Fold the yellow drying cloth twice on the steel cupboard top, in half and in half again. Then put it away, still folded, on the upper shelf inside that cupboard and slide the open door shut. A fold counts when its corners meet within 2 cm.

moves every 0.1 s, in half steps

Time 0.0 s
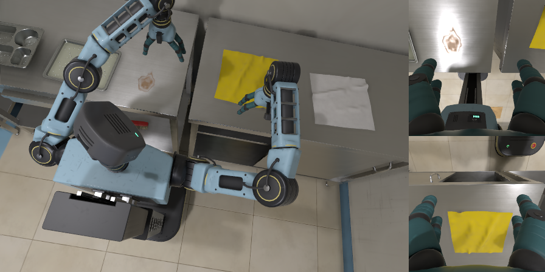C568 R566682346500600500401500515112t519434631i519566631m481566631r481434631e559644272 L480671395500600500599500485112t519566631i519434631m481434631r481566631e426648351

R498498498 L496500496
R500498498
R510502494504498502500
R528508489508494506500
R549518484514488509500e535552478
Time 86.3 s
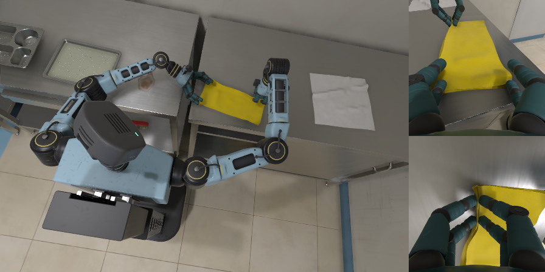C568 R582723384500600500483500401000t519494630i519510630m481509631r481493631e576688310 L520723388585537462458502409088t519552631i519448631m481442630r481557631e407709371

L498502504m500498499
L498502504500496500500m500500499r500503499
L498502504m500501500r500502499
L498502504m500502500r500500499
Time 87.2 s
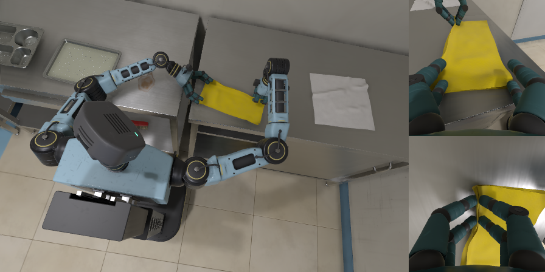C568 R582723384500600500483500401000t519494630i519510630m481509631r481493631e576688310 L520723389585537463460502408088t519552631i519448631m481445631r481557630e407709371

Lm500503501r500494502
Lm500504501r500494501
Lm500504500
Lr500495500
hold
Lm500503500
hold
L496496500
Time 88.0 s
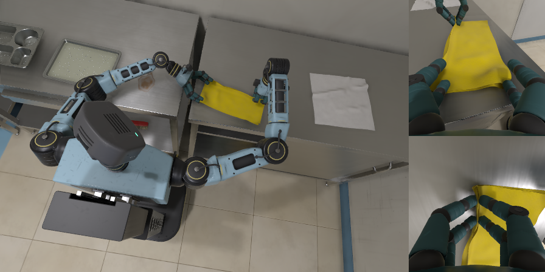C568 R582723384500600500483500401000t519494630i519510630m481509631r481493631e576688310 L520723389585537464460502408088t519552631i519448631m481448631r481551631e407708371

L492488500r500499500
L486480501m500501501
L476472501e478482509
L470464499m500498500r500502500e472480509
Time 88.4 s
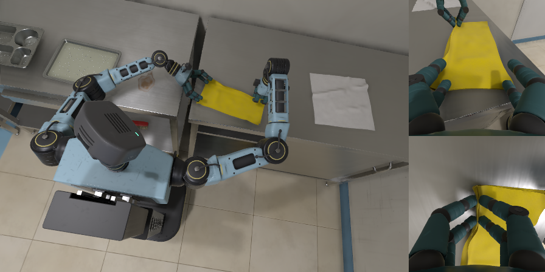C568 R582723384500600500483500401000t519494630i519510630m481509631r481493631e576688310 L519721390585537464461502408088t519552631i519448631m481450631r481550631e405707372

L468462501
L476470499
L484482501
hold
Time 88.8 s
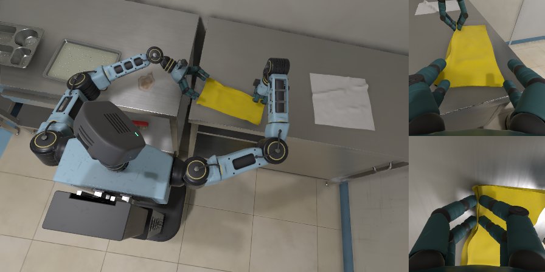C568 R582723384500600500483500401000t519494630i519510630m481509631r481493631e576688310 L515716390586537464461502408088t519552631i519448631m481448631r481552631e401705373

hold
hold
L481472485502500502500t500497500i500503500m500504500r500497500
Rt500511494i500481490m500479488r500520488 L460446468502500506500t500489500i500511500m500512500r500488500
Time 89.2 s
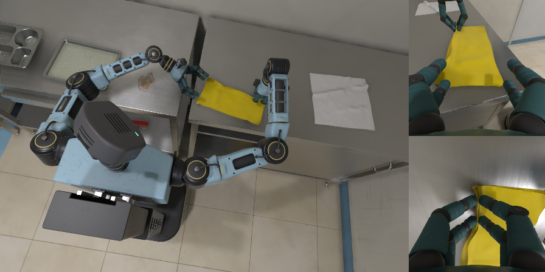C568 R583723384500600500483500401000t519494630i519510630m481509631r481493631e576688310 L514714390585538464461502408086t519550631i519449631m481450631r481550631e400704373

Rt500491499i500502498m500501497r500497497 L431424445504500510500t500489500i500511500m500512500
Rt500476501i500521501m500522500r500476500 L406418426507500516500t500489500i500511500m500512500r500489500
Rt500471501i500526501m500527501r500471501 L388424411509502522500t500489500i500511500m500512500r500489500
R498494498m500525501r500474501 L377434404509502526500t500488500i500511500m500512500r500488500
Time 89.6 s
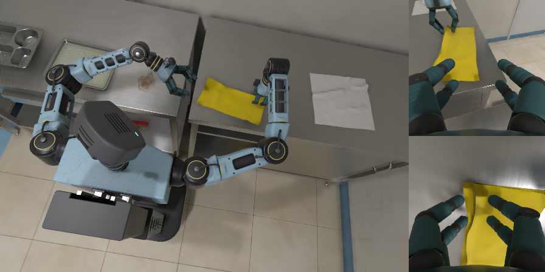C568 R582723384500600500483500401041t519470631i519528631m481528631r481473631e576688310 L500702379582546467461502408057t519536631i519462631m481464631r481537631e386697374

R498476498500502500500t500490500i500512500m500512500r500487500 L373442400509504528500t500488500i500512500m500512500r500488500
R494454498500506500500 L371446398509504528500t500495500i500506500m500505500r500495500
R484440497500522500500i500501500r500499500e495478512 L369442398511504528500t500496500i500505500m500504500r500495500e406434464
R472440495500542498500 L369438398511502528500t500497499i500504499m500504499r500496499e412434458
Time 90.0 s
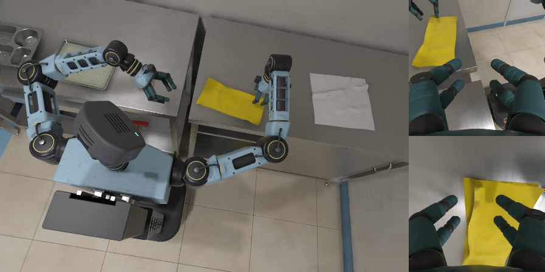C568 R581717384499600500477500403054t519465631i519535631m481535631r481465631e576687311 L481693364575559469461502408040t519527631i519471631m481472631r481528631e369687370

R458452494500564498500 L371434398509502528500t500494498i500509498m500509498r500491498e420438454
R448464492500580498500 L373430398509502528500t500499500i500502500m500501500r500499500e430442451
R442474493500590500500 L373428400509502528500e436448449
R440478491500594500500 L375426402509502528500i500498501e441448447
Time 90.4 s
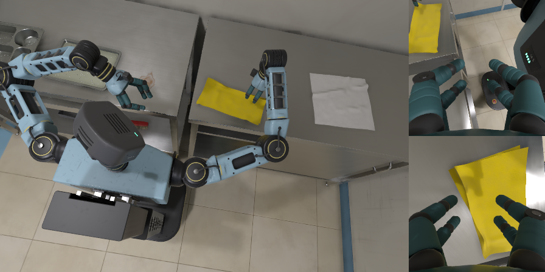C568 R574711383500600500439500421054t519465631i519535631m481535631r481465631e576684311 L461683349566570473461502408035t519525631i519474631m481475631r481525631e356677363

R440484491500594500500 L375428402507502528500t500501500i500499500e449452446
R442488491500592500500 L381430405507504526500e456456448
R444496493500588500500 L394438415507504524500
R448504492500584500500 L415450430505504520500
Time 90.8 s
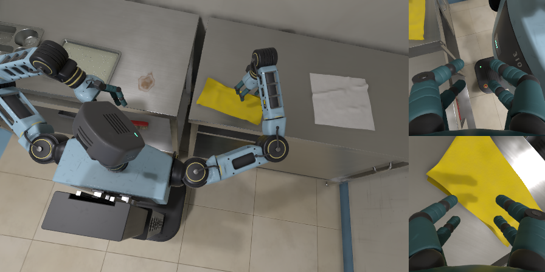C568 R565710382501600500409501459054t519465631i519535631m481535631r481465631e575684311 L443672335557579477460502408036t519526631i519474631m481474631r481526631e348671354

R448508494500580502500 L444466453
R450512494500580502500 L469482475500502508500
R452512494500578502500
R454512492500574500500
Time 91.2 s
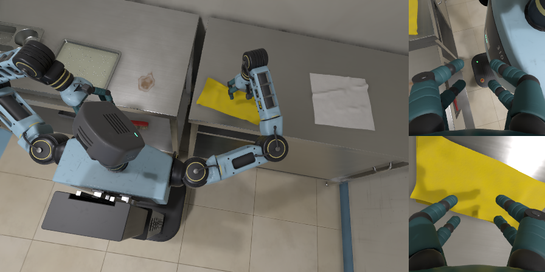C568 R557712381500600500400500500054t519465631i519535631m481535631r481465631e575685312 L438669331553582477460500408036t519526631i519474631m481474631r481526631e347668351

R458508492500566500500
R466506494500554500500 L498498496
R478504495
R488502497500518502500
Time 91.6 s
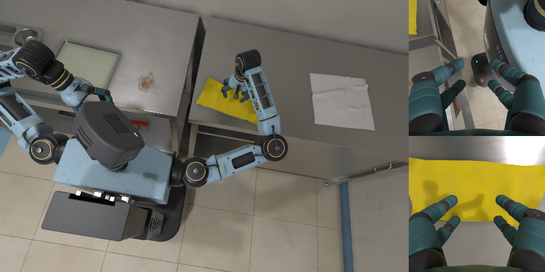C568 R552713380500600500404500527054t519465631i519535631m481535631r481465631e575685312 L438669331553582477459500409036t519526631i519474631m481474631r481526631e347668351

hold
hold
hold
hold
R500520500500502500500
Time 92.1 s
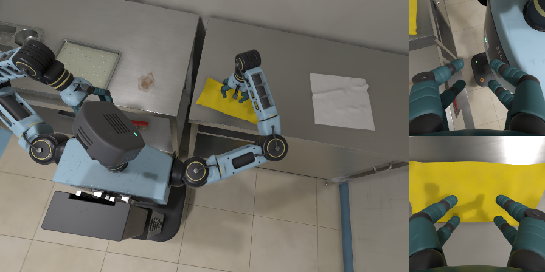C568 R552713380500600500404499529054t519465631i519535631m481535631r481465631e575685312 L438669331553582477459500409036t519526631i519474631m481474631r481526631e347668351

R500540502
R500556502
R500558502500502500500
R500552500
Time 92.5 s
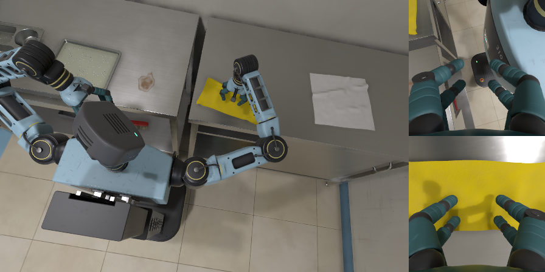C568 R552721381500600500405500530054t519465631i519535631m481535631r481465631e576687311 L438669331553582477459500409036t519526631i519474631m481474631r481526631e347668351

R500540498
R500526498
hold
hold
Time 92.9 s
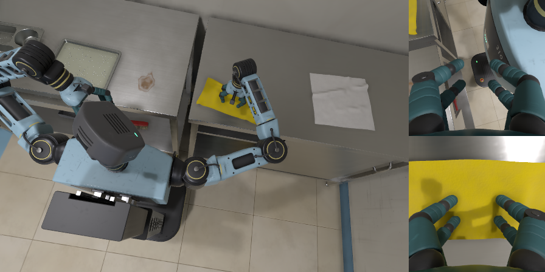C568 R552725381500600500405500531054t519465631i519535631m481535631r481465631e576689310 L438669331553582477459500409036t519526631i519474631m481474631r481526631e347668351

hold
R500502498500500498500
R500504498
hold
hold
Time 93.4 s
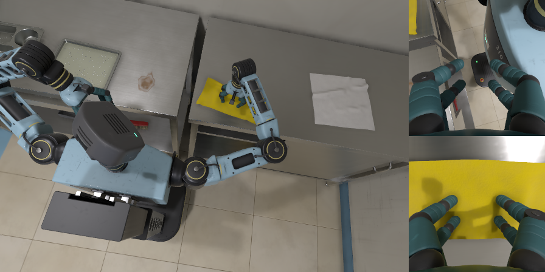C568 R552726381500600500405500531054t519465631i519535631m481535631r481465631e576689310 L437669331553582477459500409036t519526631i519474631m481474631r481526631e347668351

Rt500505500i500495500m500495500r500505500
R500504498
Rt500505500r500505500
Rt500505500i500495500m500495500r500505500
Rt500505500i500495500m500495500r500505500
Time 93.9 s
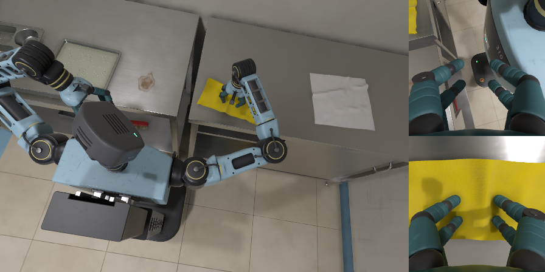C568 R552725381500600500405500531045t519470631i519531631m481531631r481469631e576689310 L437669331553582477459500409036t519526631i519474631m481474631r481526631e347668351

Rt500505500r500505500
Rt500505500i500495500m500495500r500505500
Rt500505500r500505500
Rt500505500i500495500m500495500r500505500
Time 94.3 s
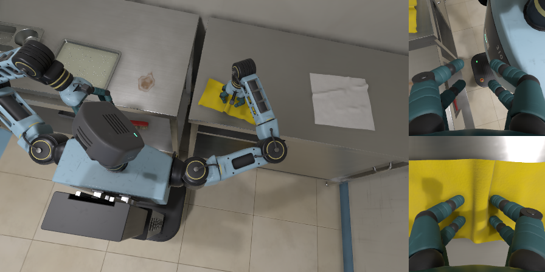C568 R552725381500600500405500531035t519475631i519526631m481527631r481474631e576689310 L437669331553582477459500409036t519526631i519474631m481474631r481526631e347668351

Rt500505500i500496500r500505500
Rt500505500i500496500m500495500r500505500
Rt500505500i500496500r500505500
Rt500505500i500496500m500496500r500505500
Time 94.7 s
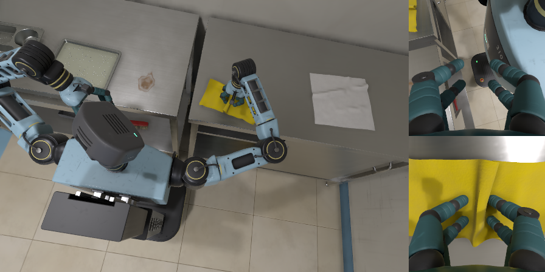C568 R552725381500600500405500531025t519481631i519522631m481523631r481479631e576689310 L438669331553582477459500409036t519526631i519474631m481474631r481526631e347668351

Rt500505500i500496500m500496500r500505500
Rt500505500i500496500m500496500r500505500
Rt500505500i500496500m500496500r500505500
Rt500505500i500496500m500496500r500505500
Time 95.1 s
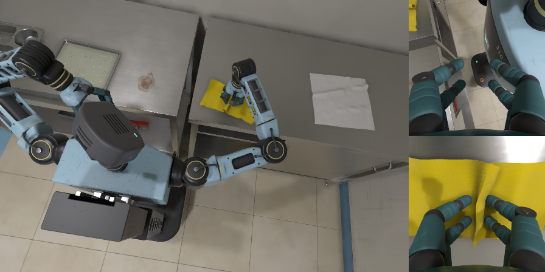C568 R552725381500600500405500531016t519486631i519519631m481519631r481484631e576689310 L438669331553582477459500409036t519526631i519474631m481474631r481526631e347668351

Rt500505500i500501500m500496500r500505500
Rt500505500m500496500r500505500
Rt500505500m500501500r500505500
Rt500505500r500505500
